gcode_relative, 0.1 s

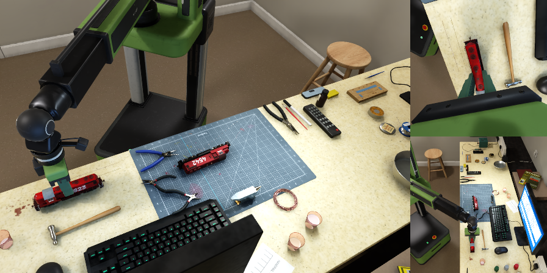R 750 97 53, 0 0 -100, 70 71 0, 22. Camera 1092 561 829, -64 -15 -75, -30 95 7

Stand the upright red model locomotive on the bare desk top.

G91 G1 X0.1 Y0.1 Z-1.5 A0.0 B0.0 C0.0 S15.1
